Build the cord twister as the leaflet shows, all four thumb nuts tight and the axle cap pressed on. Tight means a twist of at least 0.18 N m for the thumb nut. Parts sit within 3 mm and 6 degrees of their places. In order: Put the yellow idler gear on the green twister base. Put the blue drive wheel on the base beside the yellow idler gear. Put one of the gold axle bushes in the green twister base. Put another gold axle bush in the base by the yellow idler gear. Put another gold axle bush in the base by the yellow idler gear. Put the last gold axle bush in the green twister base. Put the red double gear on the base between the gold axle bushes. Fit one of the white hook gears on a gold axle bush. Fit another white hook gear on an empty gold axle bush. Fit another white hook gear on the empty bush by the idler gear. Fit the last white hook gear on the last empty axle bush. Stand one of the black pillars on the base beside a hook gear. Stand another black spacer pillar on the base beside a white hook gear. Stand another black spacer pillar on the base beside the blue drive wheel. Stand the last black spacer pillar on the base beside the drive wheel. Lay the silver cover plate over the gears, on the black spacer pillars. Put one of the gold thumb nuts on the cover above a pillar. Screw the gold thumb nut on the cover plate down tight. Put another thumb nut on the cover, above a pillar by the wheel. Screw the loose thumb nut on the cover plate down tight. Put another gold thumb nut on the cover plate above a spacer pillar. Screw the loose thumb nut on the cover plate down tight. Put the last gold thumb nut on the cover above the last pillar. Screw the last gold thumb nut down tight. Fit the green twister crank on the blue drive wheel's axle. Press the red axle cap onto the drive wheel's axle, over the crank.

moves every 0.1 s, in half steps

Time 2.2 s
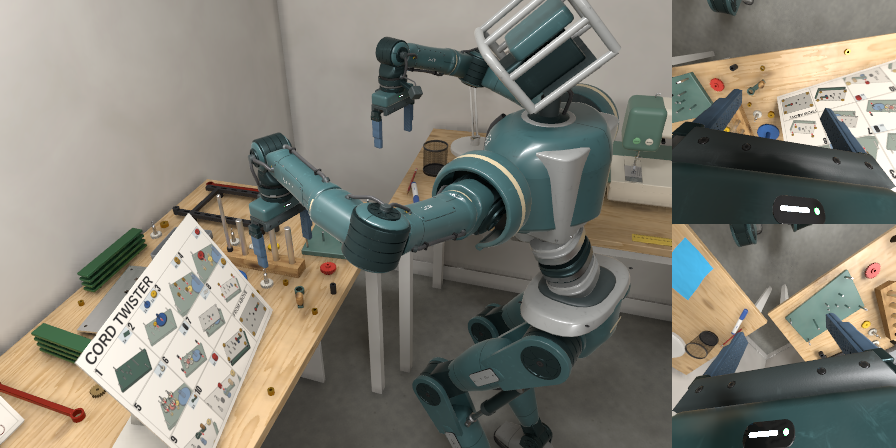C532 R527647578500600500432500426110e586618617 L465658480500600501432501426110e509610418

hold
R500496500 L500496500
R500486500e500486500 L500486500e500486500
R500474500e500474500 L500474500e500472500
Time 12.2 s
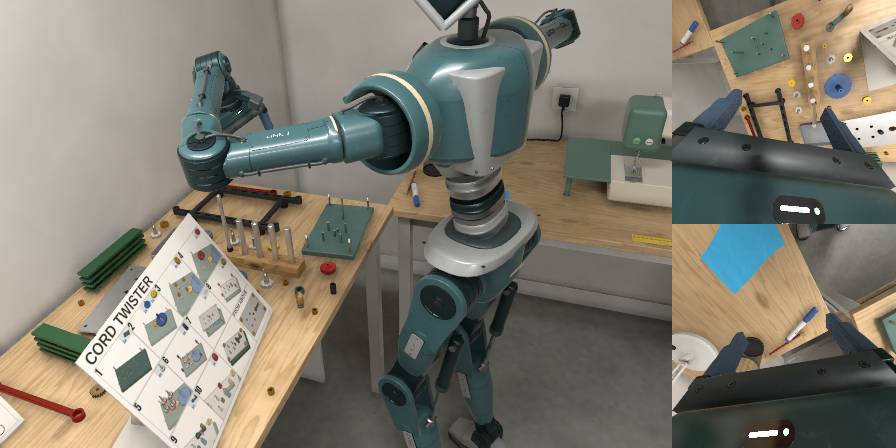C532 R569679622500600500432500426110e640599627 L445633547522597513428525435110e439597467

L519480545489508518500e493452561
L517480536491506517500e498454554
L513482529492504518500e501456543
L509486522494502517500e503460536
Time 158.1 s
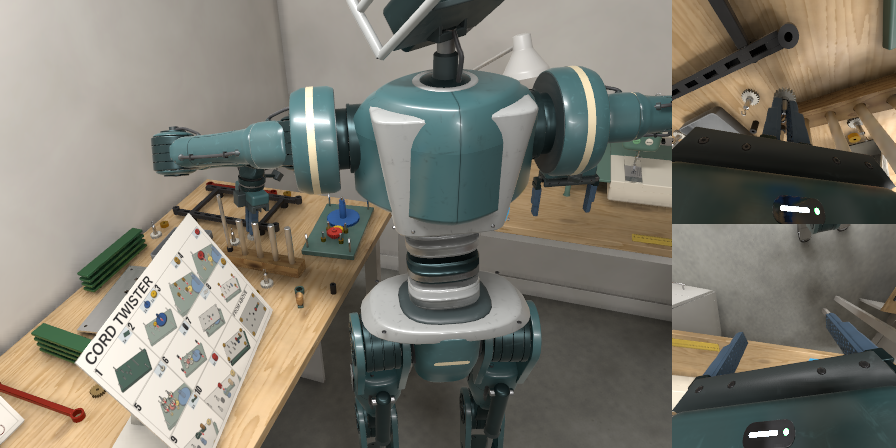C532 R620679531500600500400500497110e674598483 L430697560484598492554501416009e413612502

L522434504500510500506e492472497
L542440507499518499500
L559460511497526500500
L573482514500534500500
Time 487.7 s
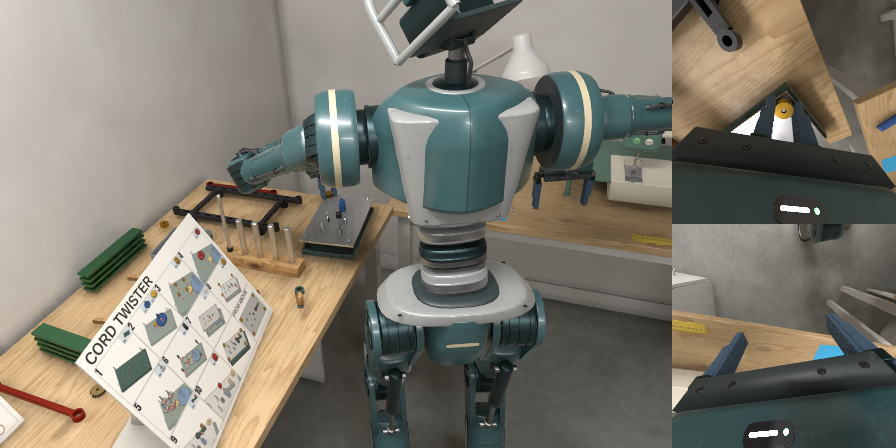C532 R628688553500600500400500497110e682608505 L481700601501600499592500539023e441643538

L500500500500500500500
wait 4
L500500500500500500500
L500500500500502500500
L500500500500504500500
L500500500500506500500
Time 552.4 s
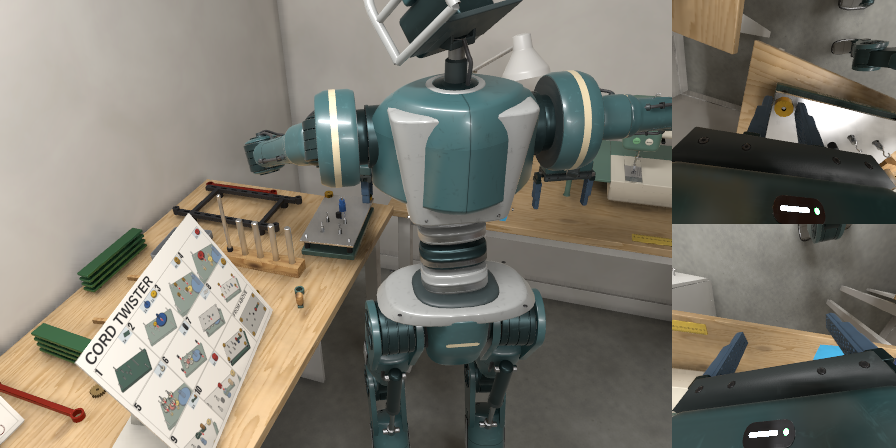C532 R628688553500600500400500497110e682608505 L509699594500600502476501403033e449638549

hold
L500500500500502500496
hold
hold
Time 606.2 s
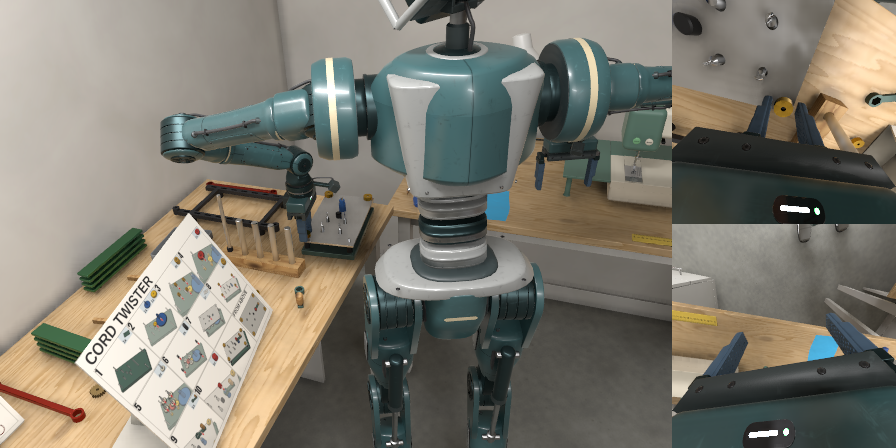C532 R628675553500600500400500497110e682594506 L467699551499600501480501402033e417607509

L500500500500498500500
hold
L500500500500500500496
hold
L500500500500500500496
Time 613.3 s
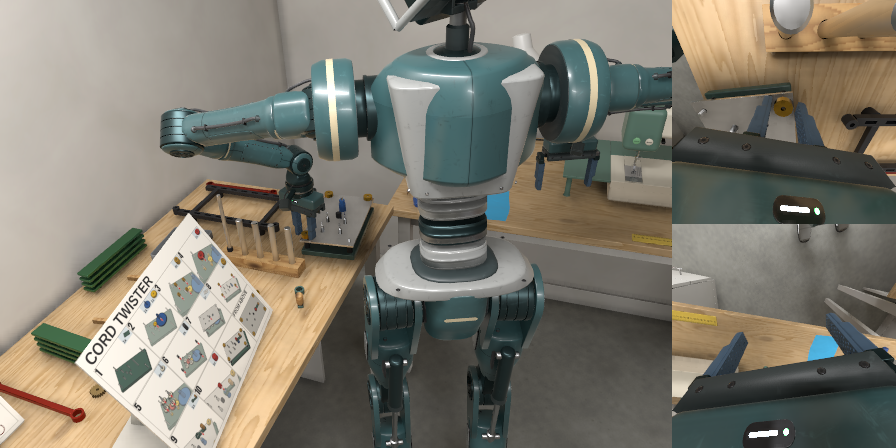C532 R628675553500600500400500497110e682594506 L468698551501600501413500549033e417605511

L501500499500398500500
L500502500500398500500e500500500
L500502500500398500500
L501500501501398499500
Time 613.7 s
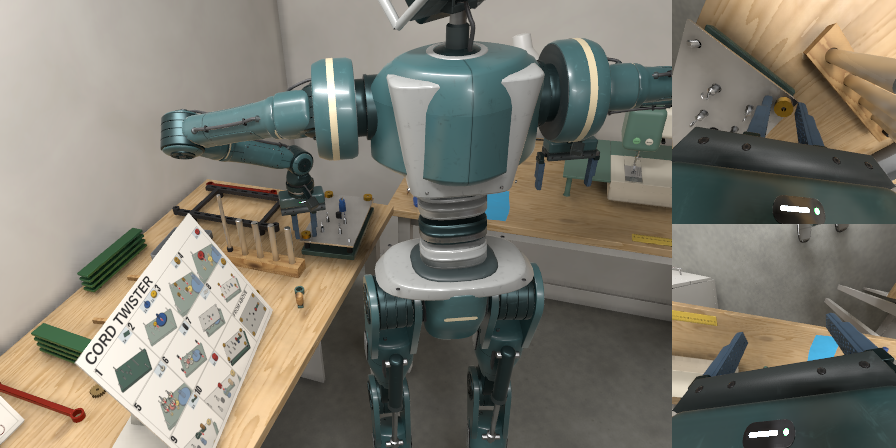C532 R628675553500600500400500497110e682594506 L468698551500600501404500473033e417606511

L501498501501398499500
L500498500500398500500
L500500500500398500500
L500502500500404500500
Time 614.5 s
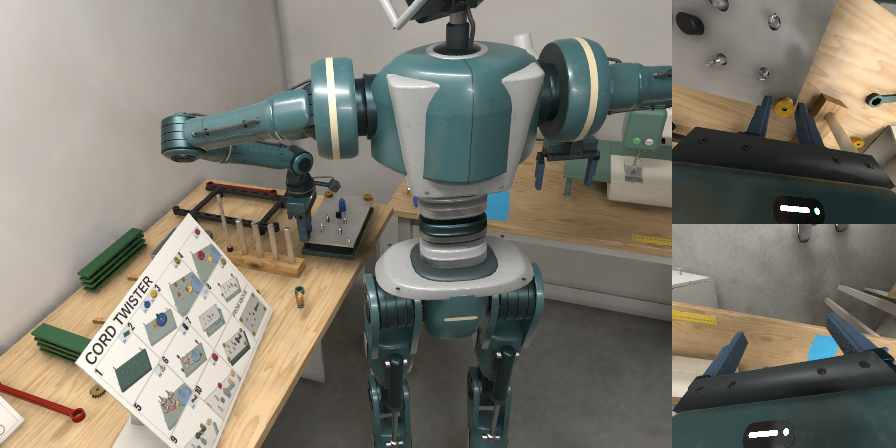C532 R628675553500600500400500497110e682594506 L467698552499600501480501402033e417607510

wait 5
L500502500
hold
L500500500
hold
L500500500500500500496
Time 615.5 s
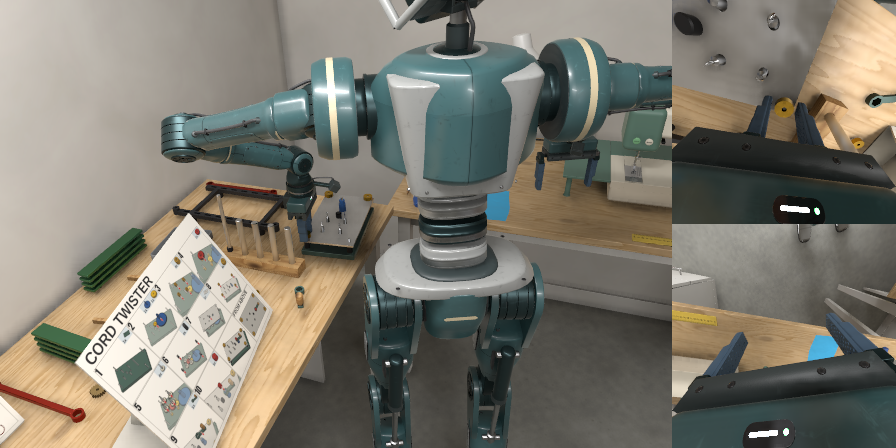C532 R628675553500600500400500497110e682594506 L467699551499600501479501402033e417607510

L500500500
hold
L500500500500500500496
hold
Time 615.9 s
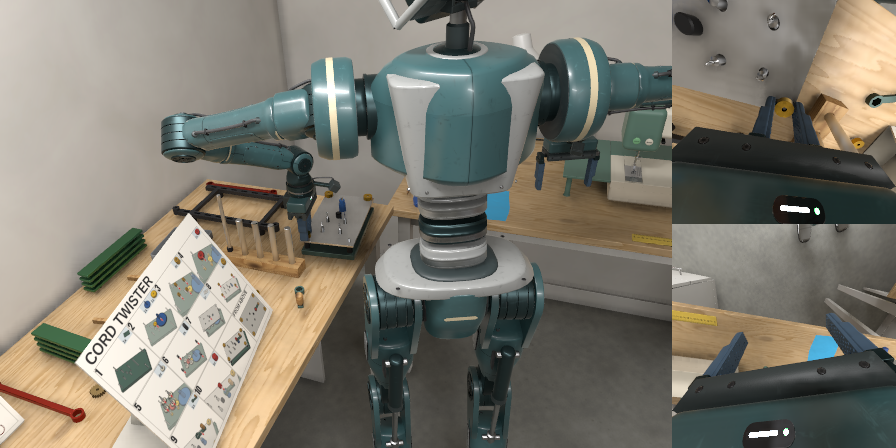C532 R628675553500600500400500497110e682594506 L467699551499600501479501402025e417607510

L500500500500500500496
hold
L500500500501500499496
hold
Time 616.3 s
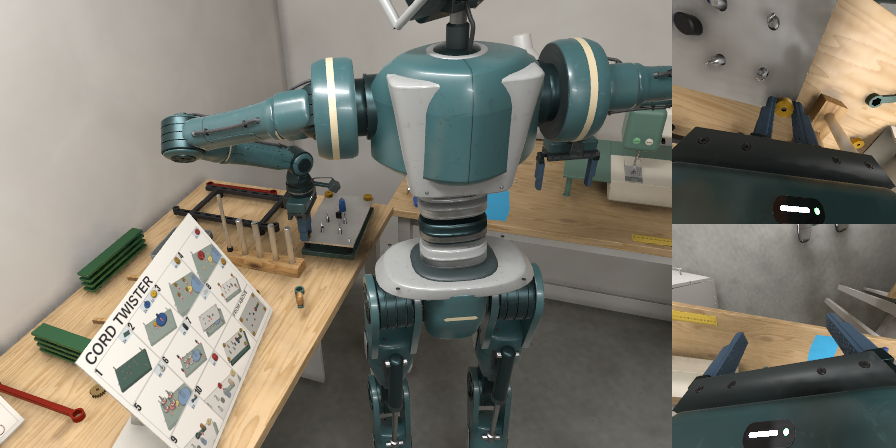C532 R628675553500600500400500497110e682594506 L467699551499600501480501402023e417607510

hold
hold
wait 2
L500500500500518500500
L500500500500542500500
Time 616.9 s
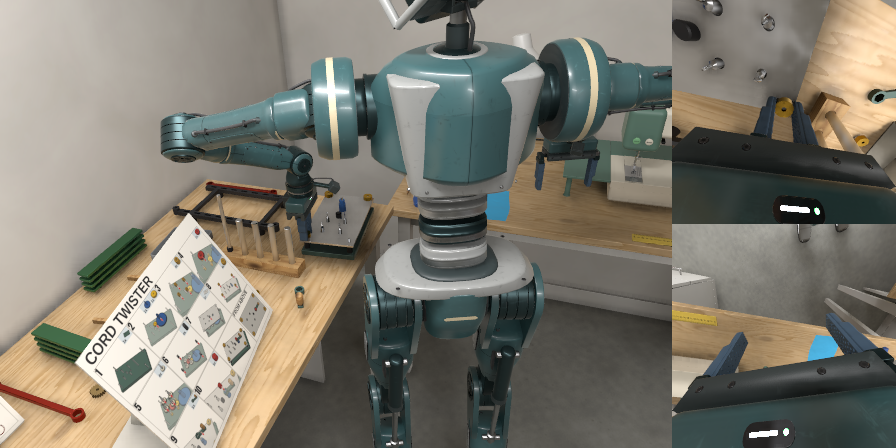C532 R628675553500600500400500497110e682594506 L467699551499600501470501405023e417607510

L500500500500570500500
L500500500500590500500
L500500500500598500500
L500500500500600500500
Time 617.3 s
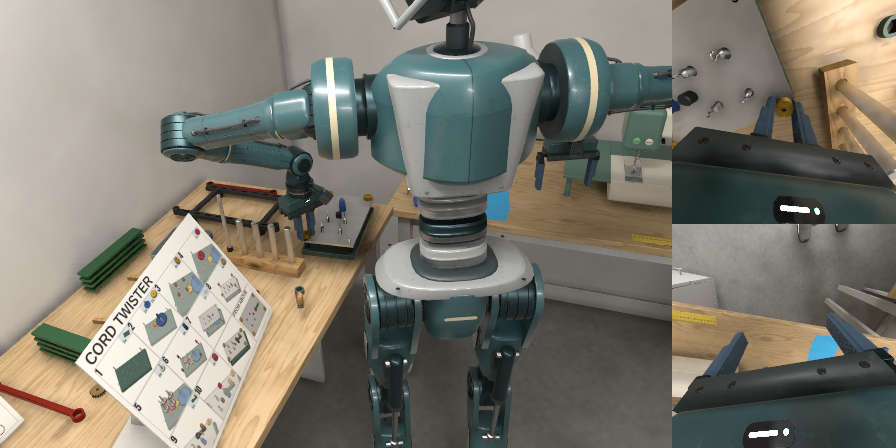C532 R628675553500600500400500497110e682594506 L468699551500600501417501445023e417607510

L500500500500602500500
L500500500500602500500e500492508
L500500500500604500500e500490508
L500500500500602500500
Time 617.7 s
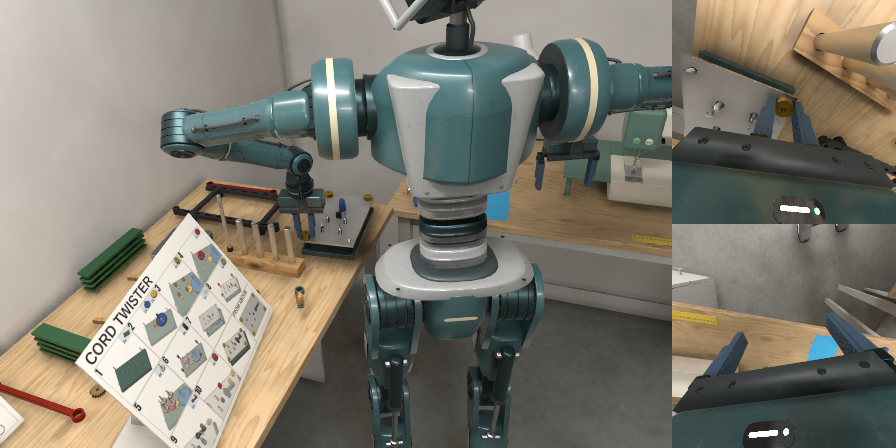C532 R628675553500600500400500497110e682594506 L468699551501600501401501510023e417605511

L500500500500602500500
L499500499500602500500
L499500499500600500500
L499500499500602500500
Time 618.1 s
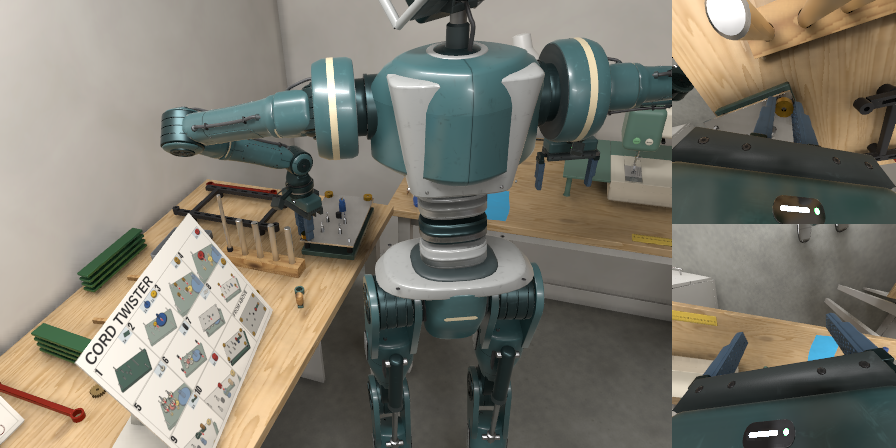C532 R628675553500600500400500497110e682594506 L468699551501600500444501583023e417605512

L499500499500602500500
L499500499500602500500e500490508
L499500499500602500500
L499500499500602500500
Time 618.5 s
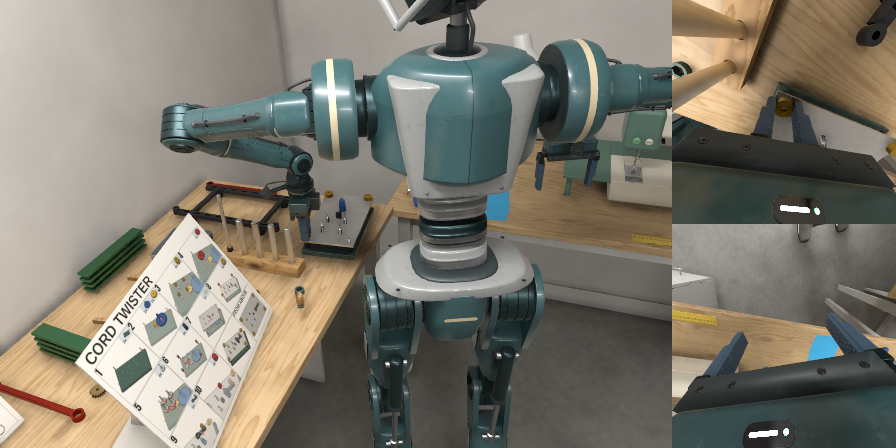C532 R628675553500600500400500497110e682594506 L468699550501600499519501598023e417603513

L497500500500602500500
L497498500500602500500
L497500500500602500500
L497500500500602500500e501490507
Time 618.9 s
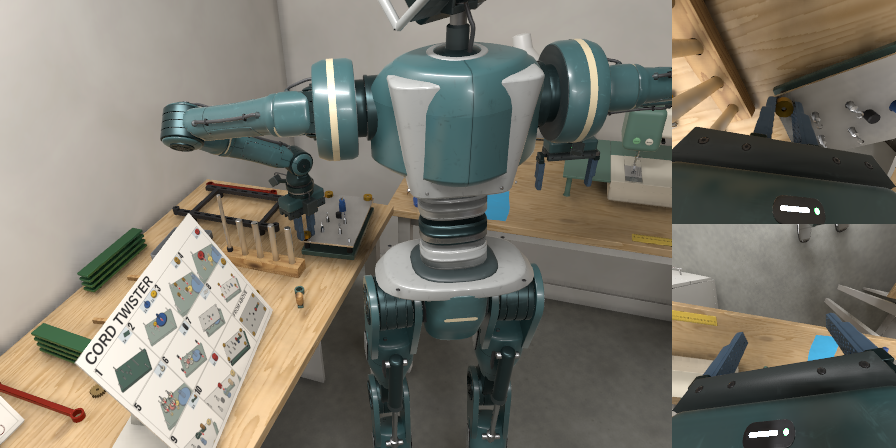C532 R628675553500600500400500497110e682594506 L467699550500600498582501557023e417603514

L499500501500604500500
L499498501500600500500
L499498501500586500500
L499498501500566500500
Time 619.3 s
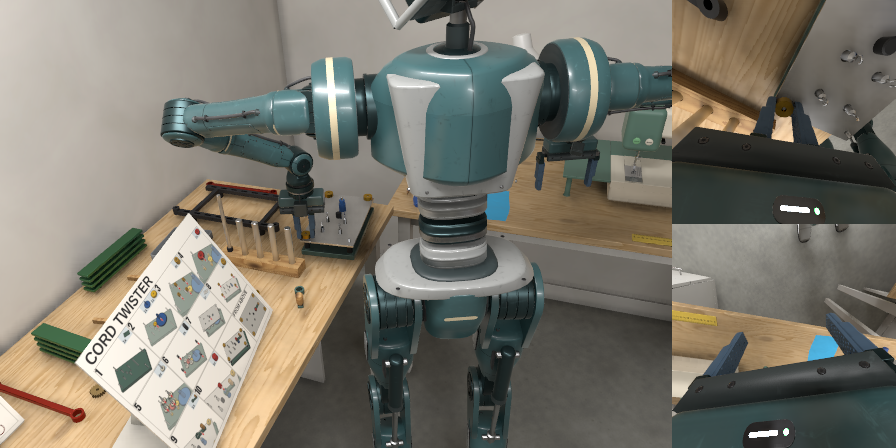C532 R628675553500600500400500497110e682594506 L467699551499600499600501491023e417601515

L499498501500540500500
hold
hold
L499498501501500499515
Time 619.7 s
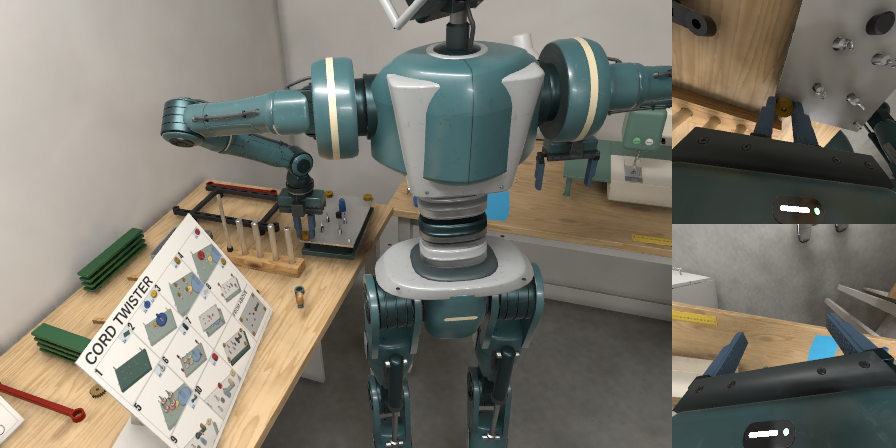C532 R628675553500600500400500497110e682594506 L467699551499600499598501479023e417601516

L499498501501500499510
L500500500500498500500
hold
hold
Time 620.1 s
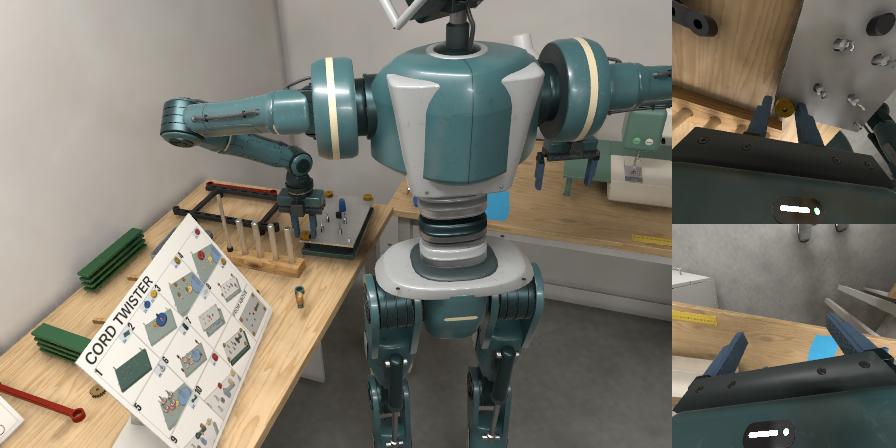C532 R628675553500600500400500497110e682594506 L467699551499600499598501480033e417601515

hold
L500500500500498500500
L500500500500482500500
L500500500500458500500
L500498500500432500500
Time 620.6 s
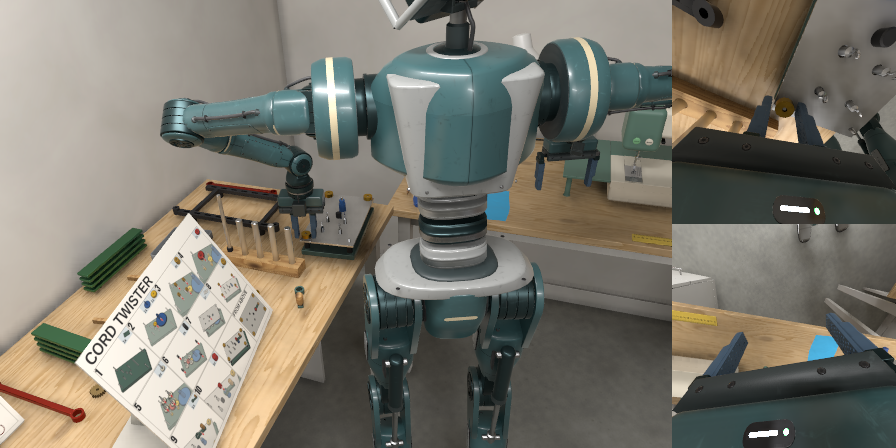C532 R628675553500600500400500497110e682594506 L467699551499600499600501495033e417602515

L500500500500410500500
L500500500500402500500e500502500
L500500500500398500500
L501500501500398500500
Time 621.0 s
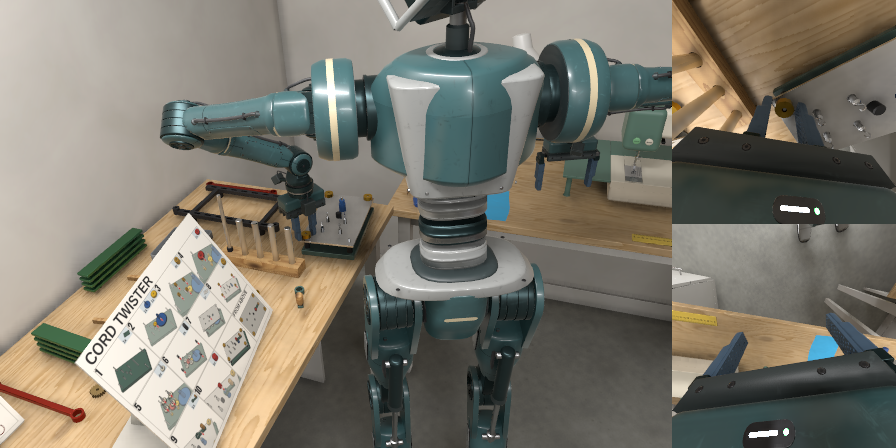C532 R628675553500600500400500497110e682594506 L467699551500600499578501563033e417602514

L500500500500398500500
L499500499500398500500
L499500499500398500500
L500500500500396500500
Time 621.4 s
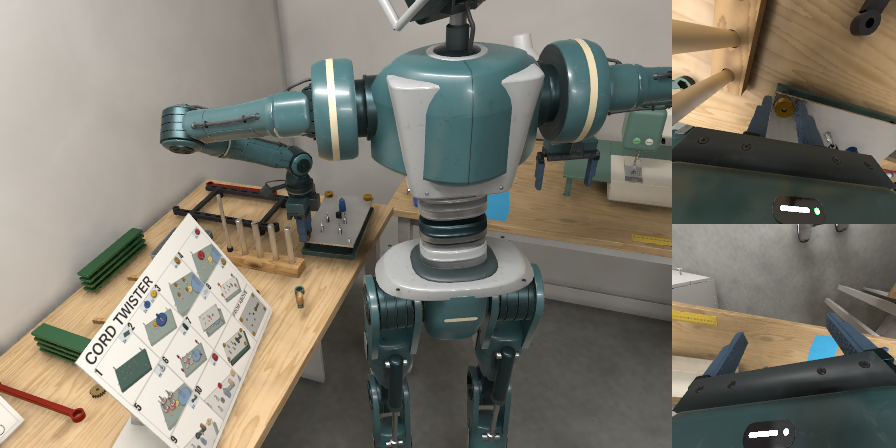C532 R628675553500600500400500497110e682594506 L467699550501600499511501599033e417604513

L501500501500398500500e500500500
L500500500500398500500
L500500500500398500500
L499500499500396500500
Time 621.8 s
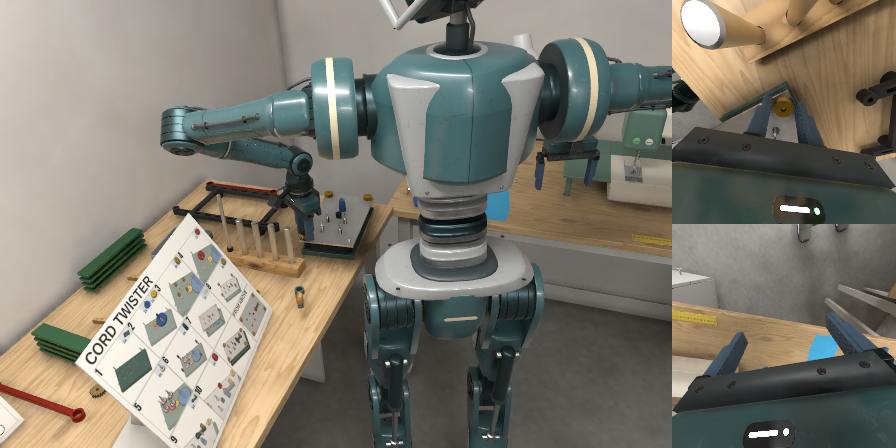C532 R628675553500600500400500497110e682594506 L468699551501600500438501578033e417605512

L500500500500398500500
L501500499500398500500
L500500500500398500500
L500500500500400500500e500500500
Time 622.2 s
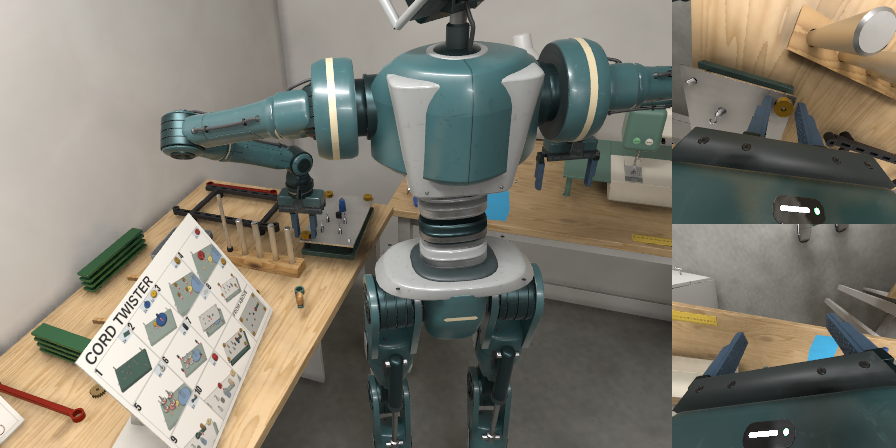C532 R628675553500600500400500497110e682594506 L468699551501600501401501511033e417606511

L500500500500400500500e500498500
L501500501500398500500e500502497
L500500500500398500500e499504496
L500500500500396500500e499504496
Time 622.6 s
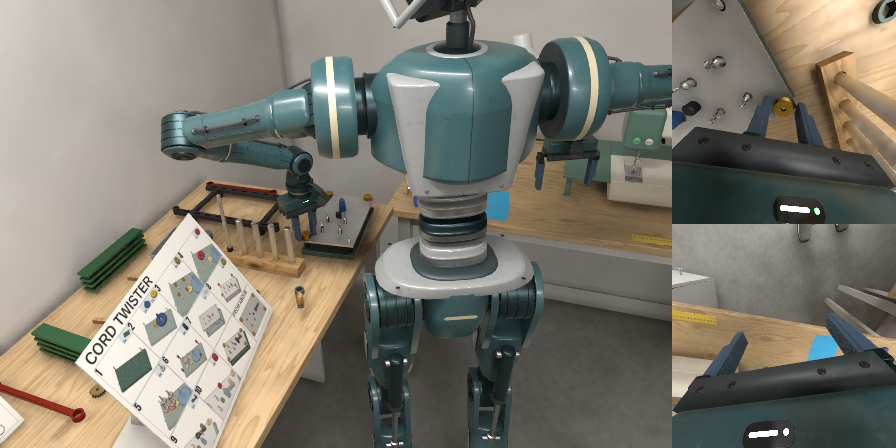C532 R628675553500600500400500497110e682593506 L468699551500600501421501439033e417606510

L500498500500400500500e499504496
L500500500500414500500e499502496
L500500500500434500500
L500500500500462500500
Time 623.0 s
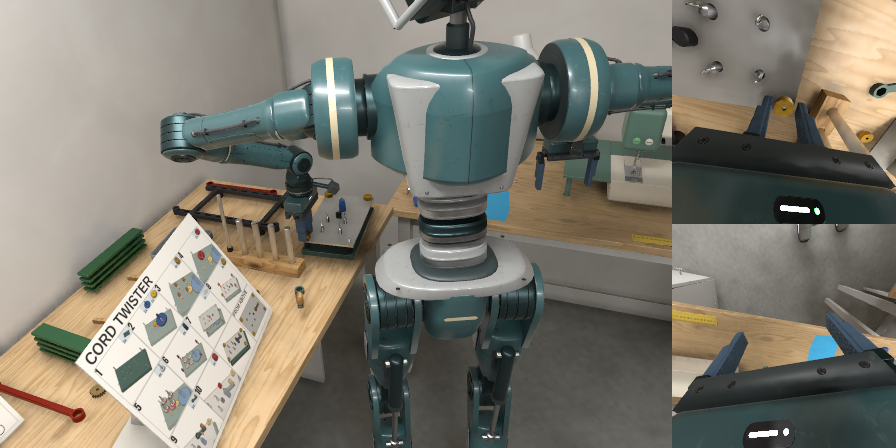C532 R628675553500600500400500497110e682594506 L467698551499600501474501403033e417607510

L500500500500486500500
hold
L500500500
L500500500500500500496
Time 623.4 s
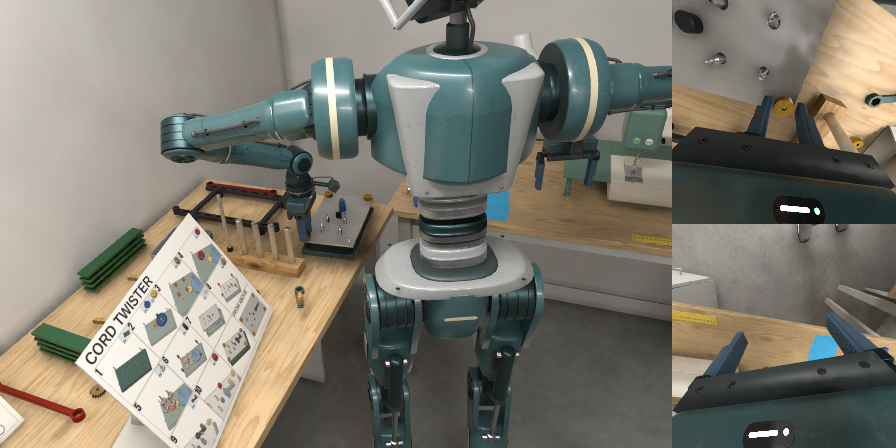C532 R628675553500600500400500497110e682594506 L467698551499600501480501402033e417607509

hold
hold
L500500500500502500496
hold
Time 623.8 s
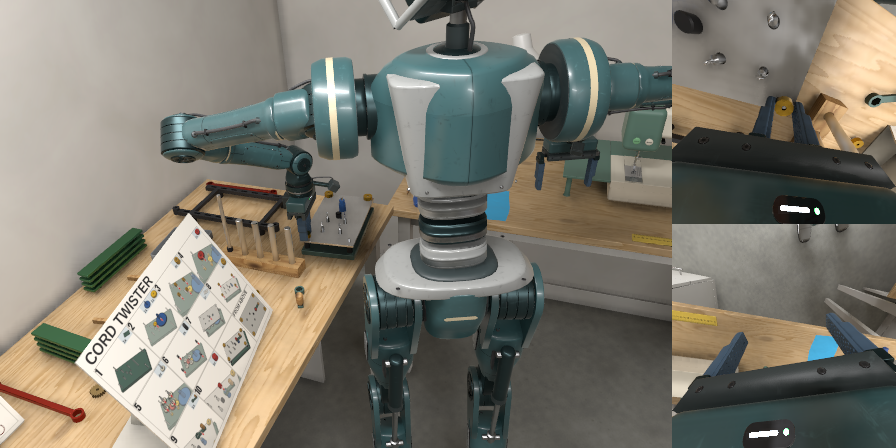C532 R628675553500600500400500497110e682594506 L467698551499600501480500402025e417607509

L500500500500500500496
hold
L500500500500500500496
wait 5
L500502500500518500500
